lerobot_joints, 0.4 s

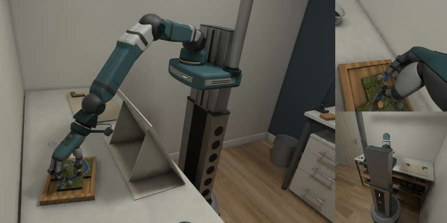R joints -25 72 65 4 3, 706 326 57, 1 4 -100, 92 40 3, 32, tips 15 22 124, 22 69 125, 4 69 125. Torso joints 784. Base. Camera 759 982 584, -47 -78 -42, -87 48 10
{"j1.pos": -25.4, "j2.pos": 72.1, "j3.pos": 65.0, "j4.pos": 4.3, "j5.pos": 2.7, "grip.pos": 33, "thumb_x.pos": 14.6, "thumb_y.pos": 22.4, "thumb_z.pos": 124.1, "index_x.pos": 21.6, "index_y.pos": 69.4, "index_z.pos": 125.0, "middle_x.pos": 4.3, "middle_y.pos": 68.6, "middle_z.pos": 125.2, "t1.pos": 783.7, "forward.pos": 0.0, "left.pos": 0.0, "turn_left.pos": 0.0}

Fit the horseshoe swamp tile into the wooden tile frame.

{"j1.pos": -18.0, "j2.pos": 63.7, "j3.pos": 79.7, "j4.pos": -1.4, "j5.pos": 2.3, "grip.pos": 30, "thumb_x.pos": 14.7, "thumb_y.pos": 24.7, "thumb_z.pos": 124.2, "index_x.pos": 21.5, "index_y.pos": 68.5, "index_z.pos": 125.2, "middle_x.pos": 4.3, "middle_y.pos": 68.7, "middle_z.pos": 125.2, "t1.pos": 783.7, "forward.pos": 0.0, "left.pos": 0.0, "turn_left.pos": 0.0}
